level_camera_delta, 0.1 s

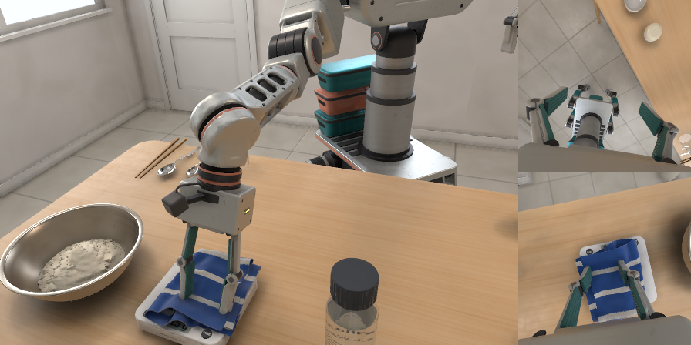R -115 480 441, -19 94 -29, -91 -7 40, 59. L 565 250 862, 0 100 0, -93 0 -37, 144. Camera 534, -3 52 86, 100 7 0

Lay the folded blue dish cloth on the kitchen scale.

R488504505500500499513 L500500500
